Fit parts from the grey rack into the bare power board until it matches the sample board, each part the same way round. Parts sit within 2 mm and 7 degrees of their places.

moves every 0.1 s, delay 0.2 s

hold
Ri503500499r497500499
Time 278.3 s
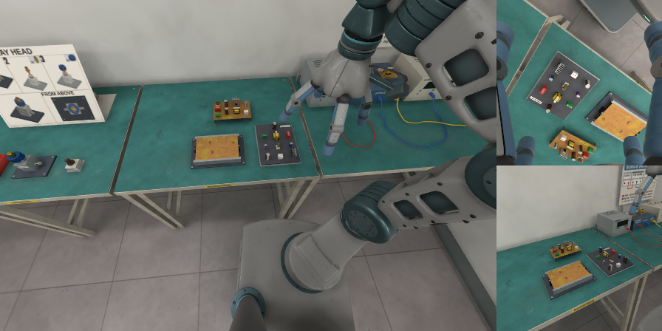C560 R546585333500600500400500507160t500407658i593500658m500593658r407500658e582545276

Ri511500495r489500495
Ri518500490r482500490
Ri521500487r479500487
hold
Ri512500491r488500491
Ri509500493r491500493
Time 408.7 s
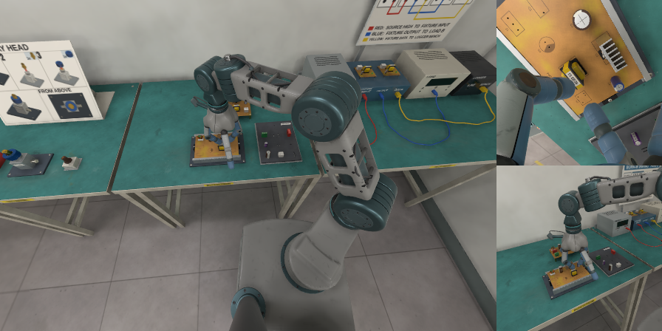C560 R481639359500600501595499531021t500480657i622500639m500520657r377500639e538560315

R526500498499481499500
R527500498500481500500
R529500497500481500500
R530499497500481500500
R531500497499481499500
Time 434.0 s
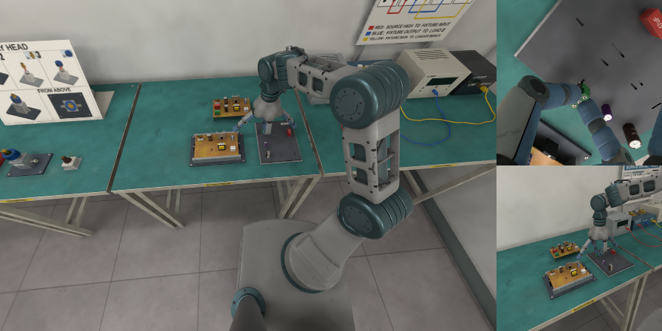C560 R517645379498600500509500400001t500490656i617500644m500510656r381500643e555558320

R498483499500508500500r504500503
R496489499499512500500
R494494498499515500500i499500501r503500502
R493498497499518499500
R492500496500519499500
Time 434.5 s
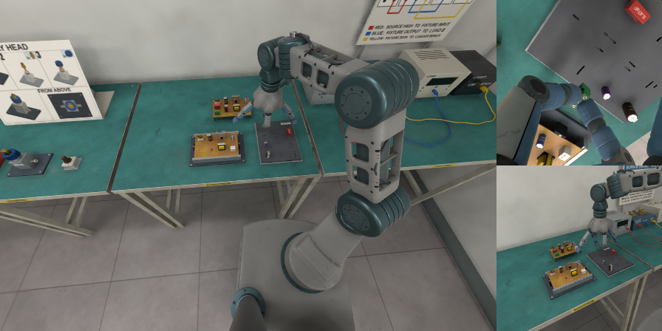C560 R516636378498600500494500400001t500490656i611500647m500510656r387500647e555556319

R491501496500519500500
R490500496499519500500
R489500495499519500500
R488501495500519500500
R487500494500519500500
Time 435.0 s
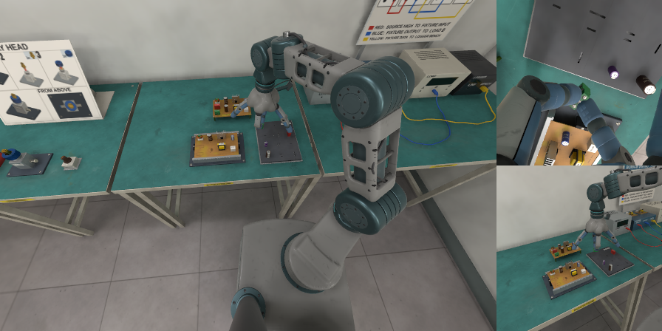C560 R511636376498600499460499408001t500490656i611500648m500510656r388500648e552555319

R486500494500519500500
R485500494499519500500
R485500494499519500500
R485499494500520500500
R483500493500519500500e492503499
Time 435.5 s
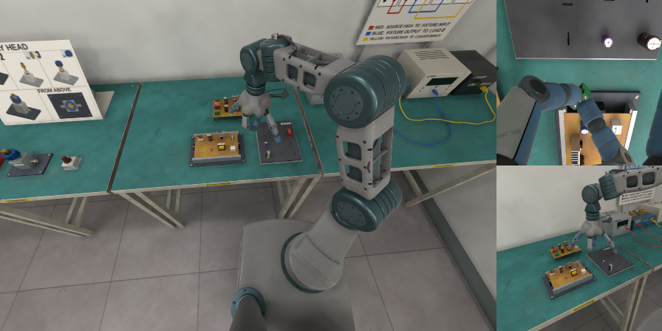C560 R504636373498600500431499428001t500490656i611500648m500510656r388500648e549555319

R482500493500519500500
R482500493499519500500
R483499492499519500500
R482500492499519500500
R482500492500519499500
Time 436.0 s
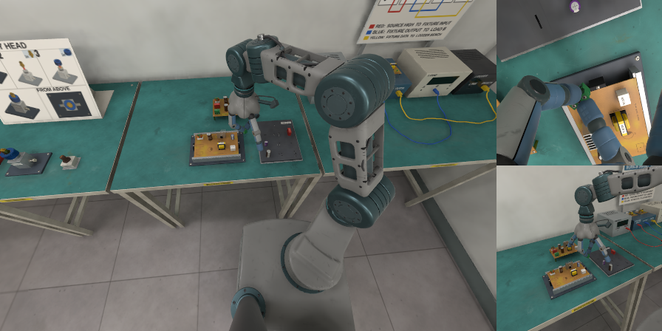C560 R495635369499600500410499457001t500490656i611500648m500510656r388500648e544555319

R482501493500519499500
R481500492499519500500
R481500493499520500500
R481500493500520500500
R482500492500519500500
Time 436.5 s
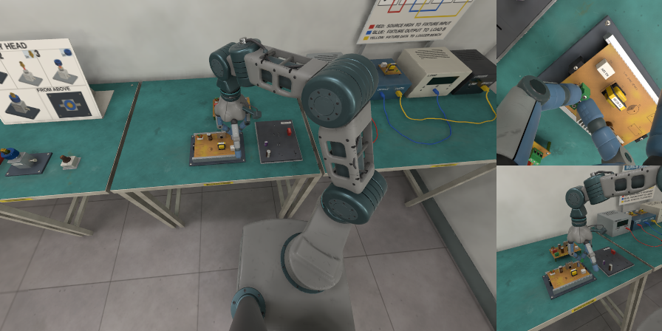C560 R485635365499600499400499491001t500490656i611500648m500510656r388500648e538555319

R482499491500519500500
R482500492499519500500
R483500492499519499500e489506502
R483500493499519499500
R483500493500519500500
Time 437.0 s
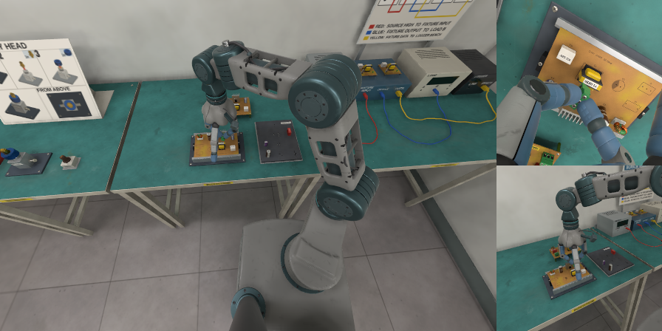C560 R476635361500600499404500527001t500490656i611500648m500510656r388500648e532557320

R483500493500519500500
R484500493500519500500
R485500494499519500500
R485500494499519500500
R486500494500520499500
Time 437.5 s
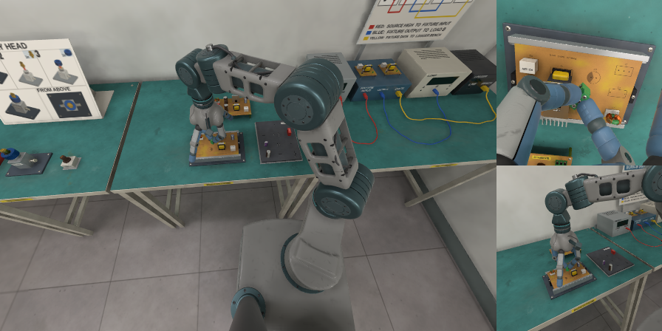C560 R467635358500600498419501559001t500490656i611500648m500510656r388500648e526558320

R486500494500519499500
R487500495499519500500
R489500496499519500500
R490500496500519499500
R490500495500519499500
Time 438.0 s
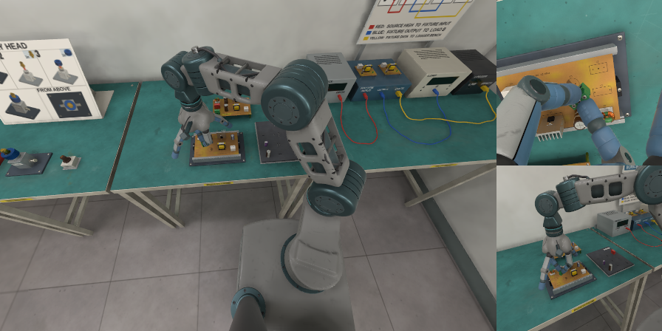C560 R460636355501600497445503583001t500490656i611500648m500510656r388500648e520559321

R492500496500519499500
R494500497499519500500
R494501498499517500500
R495503498500514500500
R497506498500510500500
